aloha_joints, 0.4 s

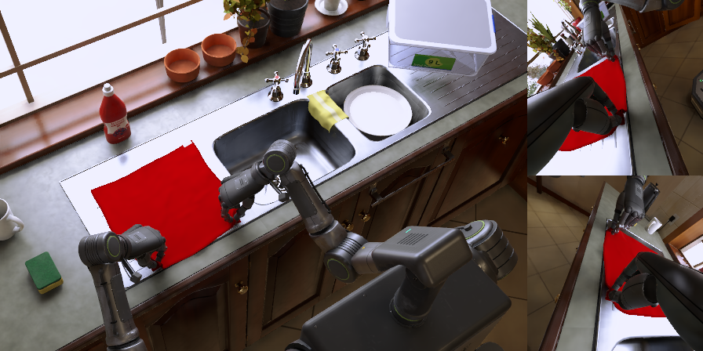R joints 37 -9 96 28 -107 -42, 625 8 176, 1 2 -100, 32 95 2, 0, tips 18 55 146, 19 73 149, 8 54 75, -12 51 67, -26 49 61. L joints 31 28 98 66 -102 -44, 620 270 176, 0 -3 -100, -29 96 -3, 0, tips 18 -55 146, 19 -73 149, 8 -53 76, -12 -49 68, -26 -49 62. Torso joints 746. Camera -178 517 1675, 47 -35 -81, -56 -83 4
[0.544, 0.490, 1.709, 1.155, -1.772, -0.769, 0.00, 0.018, -0.055, 0.146, 0.019, -0.073, 0.149, 0.008, -0.053, 0.076, -0.012, -0.049, 0.068, -0.026, -0.049, 0.062, 0.654, -0.157, 1.684, 0.496, -1.859, -0.730, 0.00, 0.018, 0.055, 0.146, 0.019, 0.073, 0.149, 0.008, 0.054, 0.075, -0.012, 0.051, 0.067, -0.026, 0.049, 0.061, 0.746]

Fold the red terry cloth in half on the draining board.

[0.613, 0.542, 1.650, 1.270, -1.726, -0.753, 0.00, 0.022, -0.087, 0.128, 0.025, -0.037, 0.131, 0.008, -0.054, 0.075, -0.012, -0.051, 0.067, -0.026, -0.050, 0.061, 0.730, -0.083, 1.662, 0.639, -1.814, -0.656, 0.00, 0.023, 0.088, 0.129, 0.025, 0.037, 0.131, 0.008, 0.054, 0.075, -0.012, 0.052, 0.066, -0.026, 0.050, 0.060, 0.746]
